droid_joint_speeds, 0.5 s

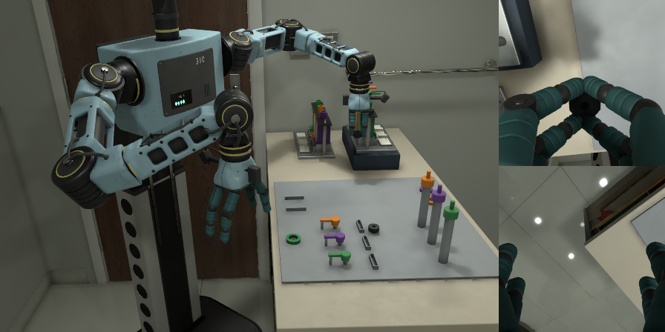R joints 56 45 -44 105 70 -114 -44, 471 -231 247, 0 0 -100, 0 100 0, 112, tips 19 -66 131, 19 66 131, -19 66 131, -19 -66 131. L joints 64 96 -74 109 88 -79 134, 375 470 181, 1 1 -100, 49 -87 0, 0, tips 20 7 129, 19 -4 129, -19 -3 129, -19 4 128. Torso joints 784. Base. Camera 983 -803 720, -58 69 -43, 78 63 -4

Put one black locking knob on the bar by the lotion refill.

[-0.01, 0.00, -0.01, -0.01, -0.01, 0.02, -0.01, 0.00, 0.000, 0.000, 0.000, 0.000, 0.000, 0.000, 0.000, 0.000, 0.000, 0.000, 0.000, 0.000, 0.24, 0.49, -0.25, 0.26, 0.07, 0.02, 0.44, 1.00, 0.000, 0.000, 0.000, 0.000, 0.000, 0.000, 0.000, 0.000, 0.000, 0.000, 0.000, 0.000, 0.007, 0.000, 0.000, 0.000]
